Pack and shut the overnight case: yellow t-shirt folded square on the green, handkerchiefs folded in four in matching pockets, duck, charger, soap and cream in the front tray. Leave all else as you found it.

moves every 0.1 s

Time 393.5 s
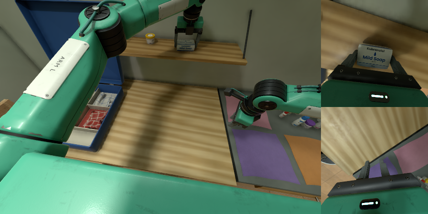C551 R580611322503598517551484584029e654538262 L533568412502598521600500494092e461526340 E509552

hold
L499499498500500500496
hold
L498499498500500500495
L498499499
hold
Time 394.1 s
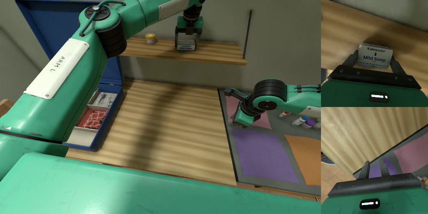C551 R580611322503598517551484584029e654538262 L533568412502598520600500494091e462526340 E509552

hold
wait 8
L498491497
L498483495e504491496
L498480493
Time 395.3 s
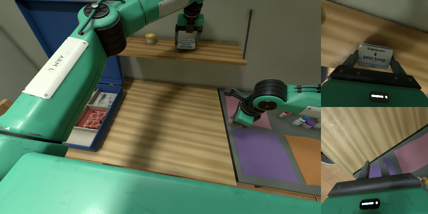C551 R580611322503598517551484584029e654538262 L533565412502598520600500494091e462524339 E509552

L497482491
L494487487
L490491482501501499500
L483492474
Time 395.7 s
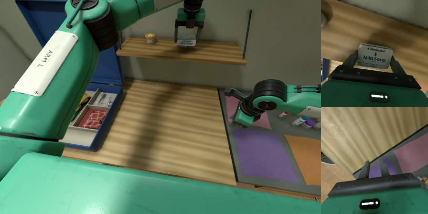C551 R580611322502598517551484584029e654538262 L531560407502598521600500493091e455520339 E509552

L478493468e461491502
L475493465500501500500e460489499
L474493464e461489497
L473495465
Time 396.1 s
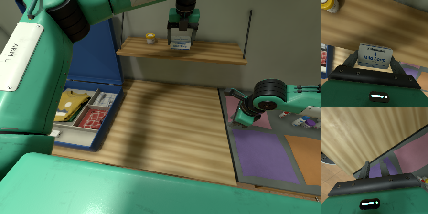C551 R580611322502598517551484585029e655538262 L521557393502597523600499492091e436515339 E509552

L471498467500500500500
L470501470500501500500
L468503472
L465507475
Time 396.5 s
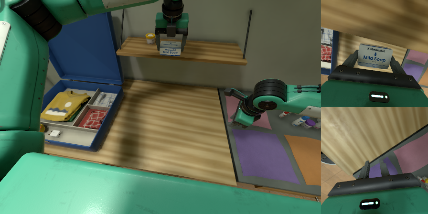C551 R580611322502598517551484585029e655538262 L509558380503597523600499491091e419514337 E509552

L462510478e460506492
L458513478499501500500e457507489
L456515478e455510487
L454517478e455513485
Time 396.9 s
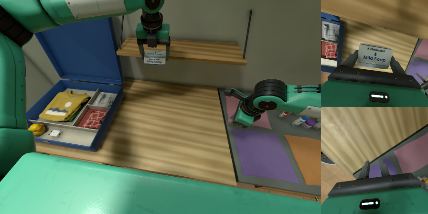C551 R580611322502598517551484585029e655538262 L492564371503597523600499490091e401517332 E509552

L453519478e453515482
L453520478500501500500e454516479
L452521479e455517476
L452521480e457519474
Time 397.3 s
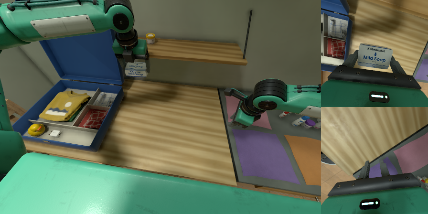C551 R580611322502598517551484585029e655538262 L472573362504597523599499489091e380523323 E509552

L454519481499501500500e460519472
L456519481e461518469
L457518481
L457517480
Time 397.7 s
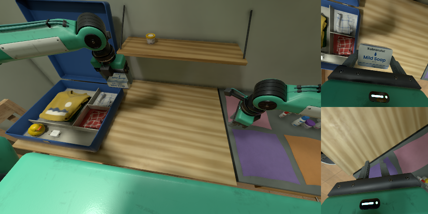C551 R580611322503598517551484585029e655538262 L453581354504597522599498488091e363532309 E509552

L456517480
L454517480499501501500
L451518479
L451518479
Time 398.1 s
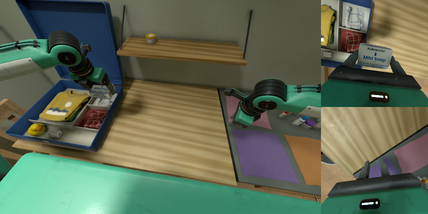C551 R580611322503598517551484585029e655538262 L433589346504598522599499487091e349541289 E509552

L452519479
L455519480500501501500
L455521482
L457520483
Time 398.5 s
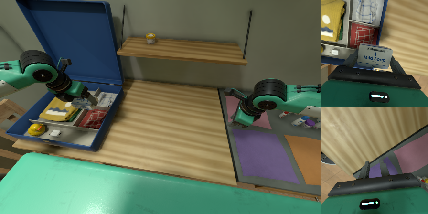C551 R580611322503598517551484584029e655538263 L413598338504598522599499486091e341550265 E509552

L458519483499500500500e494515450
L460518484e497516454
L463519485500501501500
L468520486500501501500
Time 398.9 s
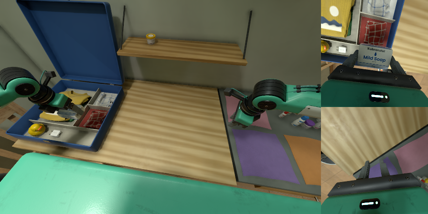C551 R580611322503598517551484584029e655538263 L395607332504598521599499485091e339557244 E509552

L470521486
L474522488
L477524490
L479525491
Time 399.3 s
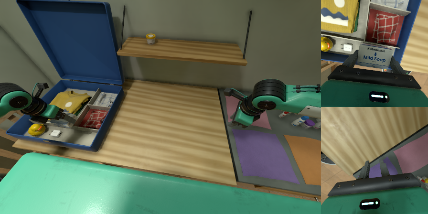C551 R580611323503598517551484584029e655538263 L383618327504598520599499485091e340558232 E509552

L480524491e503503486
L483521492e502503487
L487516493e502502492
L493509495
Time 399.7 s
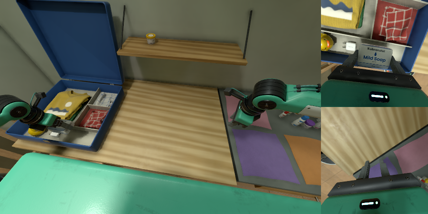C551 R580611323503598517551484584029e655538263 L376627324504598520599499485091e341559226 E509552

hold
hold
hold
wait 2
L502498500
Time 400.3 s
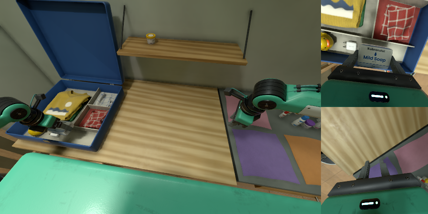C551 R580611323503598517551484584029e655538263 L375628323504598521599500485091e341559226 E509552

hold
hold
hold
L500508498
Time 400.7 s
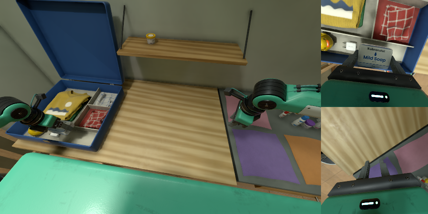C551 R580611323503598517551484584029e655538263 L376628324504598521599500485091e341559226 E509552

L500517498
L500522499
L501523499
L501523499e499502509
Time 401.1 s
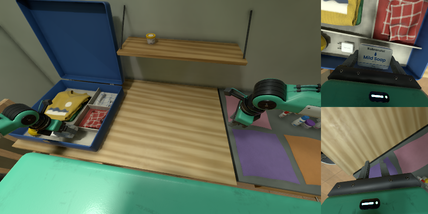C551 R580611323503598517551484584029e655538263 L376639323504598520599500485091e341557229 E509552

L500521499
L500518498
L500515498
L501512498
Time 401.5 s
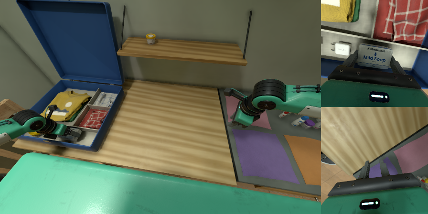C551 R580611323503598517551484584029e655538263 L376647323504598520599499485091e340558232 E509552

L501509499e498494508
L501507499e498492509
L501507499e499495510
L501506499e499497507
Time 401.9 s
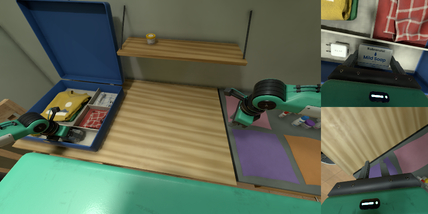C551 R580611323503598517551484584029e655538263 L376651323504598520599500485091e339556236 E509552

L501504499
hold
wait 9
L500500499500500500509
hold
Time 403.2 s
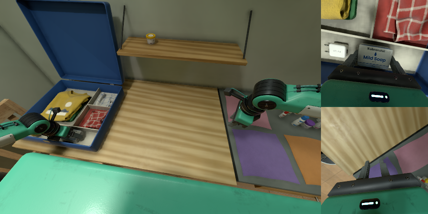C551 R580611323503598517551484584029e655538263 L376652323503598520599500485091e339555237 E509552

L500500499500500500514
L500499499500500500509
L500495499
L500486498
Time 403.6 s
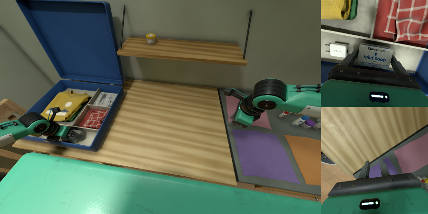C551 R580611322503598517551484584029e655538263 L376650323503598520599500485100e339555237 E509552

L499477497
L499473497
L501472499
L504471501e501503491
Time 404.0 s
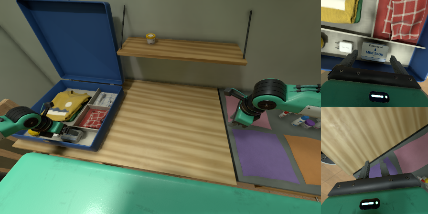C551 R580611323503598517551484584029e655538263 L376639323503598520599500485100e340555231 E509552

L507470503e501505496
L509469505
L510470505
L510474505
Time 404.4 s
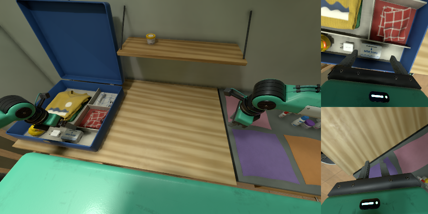C551 R580611323503598517551484584029e655538263 L380627325503598520599500485100e340556230 E509552

L508479505
L505488503
hold
L500499499
hold
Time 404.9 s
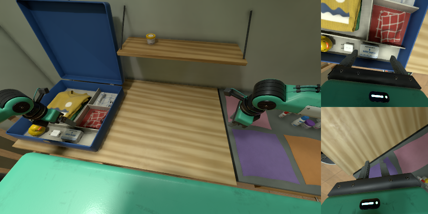C551 R580611323503598517551484584029e655538263 L381622326503598520599500485100e340556232 E509552

hold
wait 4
L511489506501500500500
L523478513
L529474517501500500500
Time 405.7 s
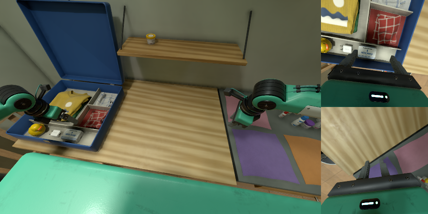C551 R581611323503598517551484584029e655538263 L386618329503598521599500485100e340555237 E509552

L530475518501500500495
L532473520
L533472520
L533471521501501499500
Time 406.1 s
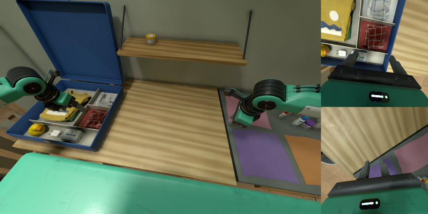C551 R580611322503598517551484584029e655538263 L399607338503598522599500485095e339553253 E509552

L533470522
L534470522501500500500
L534471522501500500495
L534471523
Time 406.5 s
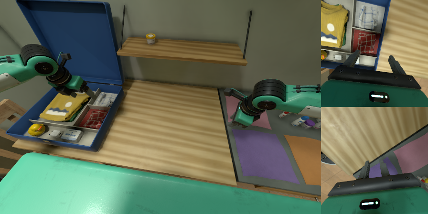C551 R580611322503598517551484584029e655538263 L414594348504597523599500485090e342548273 E509552

L533470523501500500500e516483545
L533471522e519479543
L535471522501500500500
L537470523
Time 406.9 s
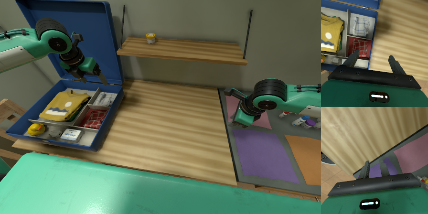C551 R580611322503598517551484584029e655538263 L428581358504597524599500485090e350539292 E509552

L538468524501500500495
L539469525
L539470526501500499500
L537472527
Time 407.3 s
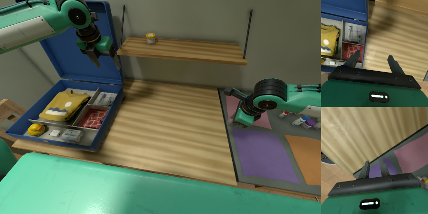C551 R580611322503598517551484584029e655538263 L445568369504597524599500485085e363531309 E509552

L535473526e536479531
L534476526501500500500
L533478526501500500495
L529481527
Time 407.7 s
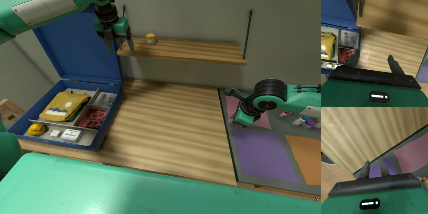C551 R580611322503598517551484584029e655538263 L459558381504597524599500485083e378523321 E509552

L526483530
L523486532
L522488533e535491517
L521489535
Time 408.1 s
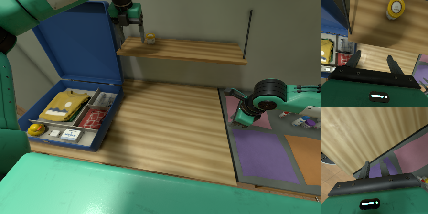C551 R580611322503598517551484584029e655538262 L470552395504597524599499485080e393519329 E509552

L521489535
L520490534
L518492533500500500500
L515494530
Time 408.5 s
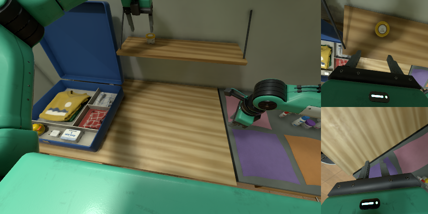C551 R580611322503598517551484584029e655538262 L478549409504597524599499485080e410518336 E509552

L512496526e535498509
L508499522
L505502519
L503508517
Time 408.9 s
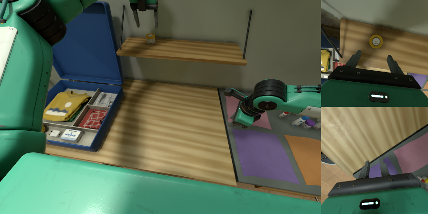C551 R580611322503598517551484584029e655538262 L484548421504597524599499485080e422518339 E509552

L502513516
L502514513
L501511510
L500506505
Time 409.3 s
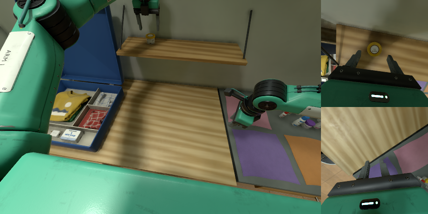C551 R580611322503598517551484584029e655538262 L485554427504597524599500485080e428521341 E509552

hold
hold
hold
hold
L498499498
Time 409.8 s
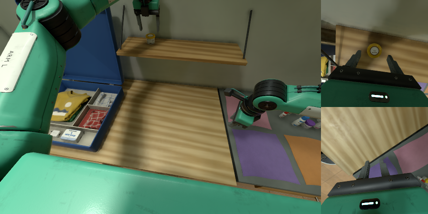C551 R580611322503598517551484584029e655538262 L485554428504597524599500485080e429521341 E509552

L497499498
hold
hold
hold
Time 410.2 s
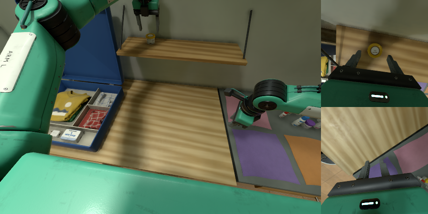C551 R580611322503598517551484584029e655538262 L485554428504597524599500485080e428521341 E509552

L499505500
L499512502
L499517503
L500518504
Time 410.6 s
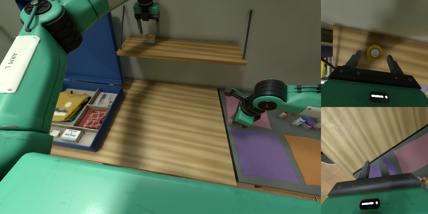C551 R580611322503598517551484584029e655538262 L485560429504597524599500485080e428524342 E509552

L500517503
L500514502e505506502
L499510501
L498506500
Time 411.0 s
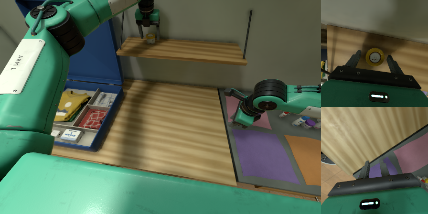C551 R580611322503598517551484584029e655538262 L485566431504597524599500485080e428526342 E509552

L499503499
hold
hold
L499499498500500500497
L499499498500500500497
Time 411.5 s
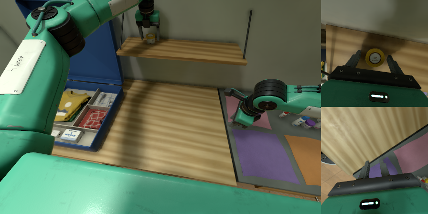C551 R580611322503598517551484584029e655538262 L485566430504597524599500485077e428527342 E509552

L498499499500500500497
L498499499
L499499498500500500497
hold
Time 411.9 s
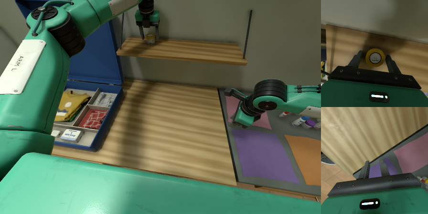C551 R580611322503598517551484584029e655538262 L485566430504597524599500485071e428527342 E509552

L499499499500500500497
hold
L499499499500500500497
L499499498
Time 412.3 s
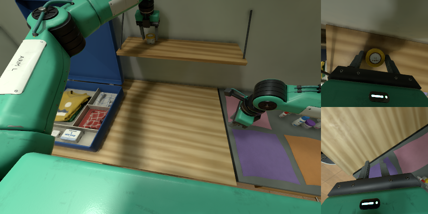C551 R580611322503598517551484584029e655538262 L485566431504597524599500485065e429527342 E509552

L499499498500500500497
hold
L499499499500500500497
hold
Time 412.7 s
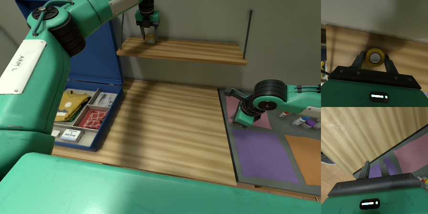C551 R580611322503598517551484584029e655538262 L485566431504597524599500485059e429527342 E509552

L499499498500500499497
hold
L498499499501500500497
hold
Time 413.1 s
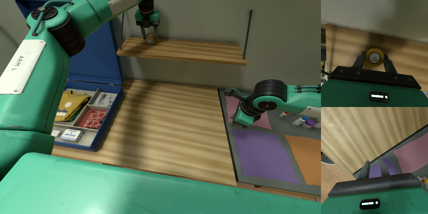C551 R580611322503598517551484584029e655538262 L485566430504597524599500485054e428527342 E509552

L499500499500500500497
hold
L499500498500500500497
L499500498500500500497
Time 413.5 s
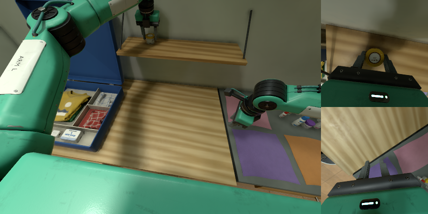C551 R580611322503598517551484584029e655538262 L485566431504597524599500485054e428527343 E509552

L499500499500500500497
L499500499500500500497
L499500499500500500497
L499500499500500500497
L499500499500500500497
L499500499500500500497
L499500499500500500497
L499500499500500500497
L499500499500500500497
L499500499500500500497
L499498498500500500497
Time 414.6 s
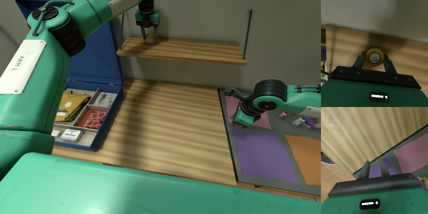C551 R580611322503598517551484584029e655538262 L485566431504597524599500485054e429527343 E509552

L498492497500500500497
L498484495500500500497
L498481493500500500497
L498482491500500500497
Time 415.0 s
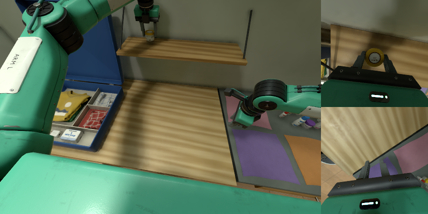C551 R580611322503598517551484584029e655538262 L485561429504597524599500485054e428525342 E509552

L497487487500500500497
L494492483500500500497
L491495476e475494493
L488495469
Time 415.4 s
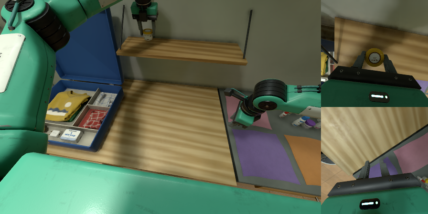C551 R580611322502598517551484585029e655538262 L483558422504597524599500485054e420522340 E509552

L486495462
L485497459
L484498458
L483498459e466498486
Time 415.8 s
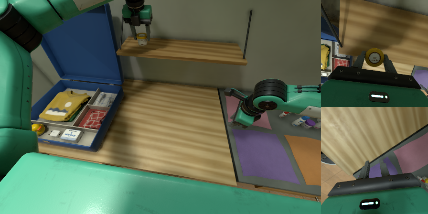C551 R580611322502598517551484584029e655538262 L477557404504597524599500485054e404521335 E509552

L483499460e469498486
L483501462e471501486
L480507464e470507486
L477513464e468509484
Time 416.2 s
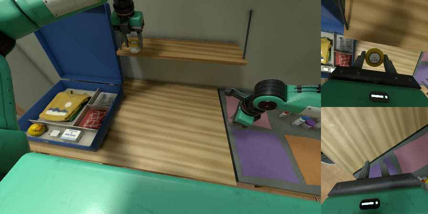C551 R580611322502598517551484585029e655538262 L469559388504597524599500485054e390521328 E509552

L473521464e465512481
L471525464
L470528464
L470529464
